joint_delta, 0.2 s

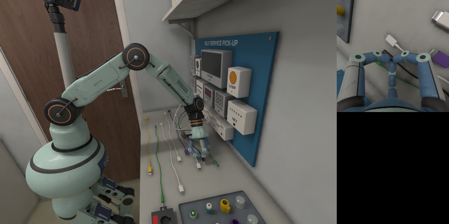R joints 0 47 87 136 -47 127, 529 -130 23, -3 -51 -86, 5 86 -51, 7, tips 0 -15 131, 9 3 132, -8 3 132. Torso joints 255. Base. Camera 319 -678 539, 12 90 -42, 98 -17 -9

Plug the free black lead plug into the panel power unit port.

R478512492444452556493t500501500i494499497m507498497 B500500500
